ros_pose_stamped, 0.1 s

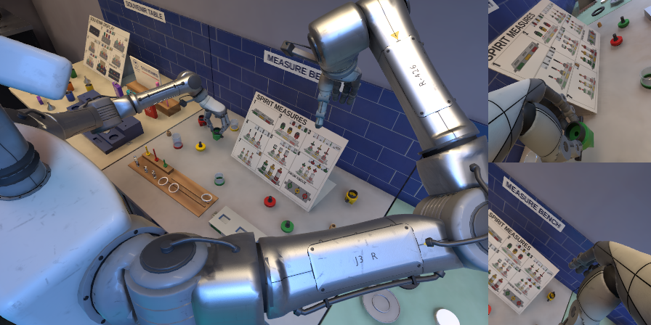R 600 -206 500, 0 0 -100, 100 0 0, 104, tips 9 -10 133, 25 112 135, 7 113 135, -11 113 131. L 730 282 113, 0 0 -100, -42 91 0, 24, tips 15 -28 134, 26 -69 135, 7 -68 134, -11 -47 60. Base. Camera 36 -385 892, 56 42 -72, 61 -80 1
right_pose: {position: {x: 0.6004, y: -0.2057, z: 0.4998}, orientation: {x: -0.707, y: -0.707, z: 0.001, w: 0.001}}
right_gripper: {position: 0.1037}
right_thumb: {thumb_x: 0.0088, thumb_y: -0.0099, thumb_z: 0.1331}
right_index: {index_x: 0.0249, index_y: 0.1122, index_z: 0.1349}
right_middle: {middle_x: 0.0065, middle_y: 0.1127, middle_z: 0.1353}
right_ring: {ring_x: -0.0114, ring_y: 0.1131, ring_z: 0.1314}
left_pose: {position: {x: 0.7296, y: 0.2817, z: 0.1127}, orientation: {x: -0.217, y: 0.976, z: -0.002, w: 0.000}}
left_gripper: {position: 0.0241}
left_thumb: {thumb_x: 0.0149, thumb_y: -0.0284, thumb_z: 0.1338}
left_index: {index_x: 0.0263, index_y: -0.0694, index_z: 0.1353}
left_middle: {middle_x: 0.0065, middle_y: -0.0680, middle_z: 0.1344}
left_ring: {ring_x: -0.0107, ring_y: -0.0470, ring_z: 0.0600}
base: {forward: 0.0000, left: 0.0000, turn_left: 0.000}

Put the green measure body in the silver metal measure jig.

right_pose: {position: {x: 0.6003, y: -0.2055, z: 0.4999}, orientation: {x: -0.707, y: -0.707, z: 0.001, w: 0.000}}
left_pose: {position: {x: 0.7084, y: 0.2504, z: 0.1128}, orientation: {x: -0.132, y: 0.991, z: -0.005, w: -0.008}}
left_gripper: {position: 0.0095}
left_thumb: {thumb_x: 0.0170, thumb_y: -0.0554, thumb_z: 0.1248}
left_index: {index_x: 0.0236, index_y: -0.0539, index_z: 0.1298}
left_middle: {middle_x: 0.0064, middle_y: -0.0579, middle_z: 0.1302}
left_ring: {ring_x: -0.0107, ring_y: -0.0464, ring_z: 0.0603}
